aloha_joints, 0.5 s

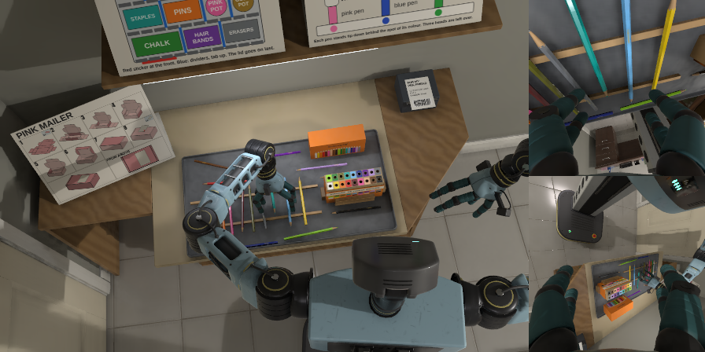R joints 79 77 -55 123 -46 93 134, 320 -188 373, -22 55 -80, -12 80 59, 112, tips 19 -66 131, 19 66 131, -19 66 131, -19 -66 131. L joints 64 54 -83 82 -83 90 -65, 417 283 64, -40 -18 -90, 1 -98 19, 84, tips 19 50 131, 19 -50 131, -19 -50 131, -19 50 131. Torso joints 706. Base. Camera -169 115 1729, 38 12 -92, 6 -99 -10
[1.111, 0.936, -1.452, 1.431, -1.452, 1.567, -1.138, 0.75, 0.019, 0.050, 0.131, 0.019, -0.050, 0.131, -0.019, -0.050, 0.131, -0.019, 0.050, 0.131, 1.385, 1.347, -0.967, 2.150, -0.799, 1.622, 2.333, 1.00, 0.019, -0.066, 0.131, 0.019, 0.066, 0.131, -0.019, 0.066, 0.131, -0.019, -0.066, 0.131, 0.706, 0.000, 0.000, 0.000]

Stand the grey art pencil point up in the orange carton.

[1.146, 1.083, -1.491, 1.578, -1.596, 1.364, -1.049, 0.39, 0.019, 0.028, 0.111, 0.019, -0.028, 0.112, -0.019, -0.028, 0.112, -0.019, 0.029, 0.112, 1.388, 1.346, -0.965, 2.149, -0.797, 1.624, 2.336, 1.00, 0.019, -0.066, 0.131, 0.019, 0.066, 0.131, -0.019, 0.066, 0.131, -0.019, -0.066, 0.131, 0.705, 0.000, 0.000, 0.000]
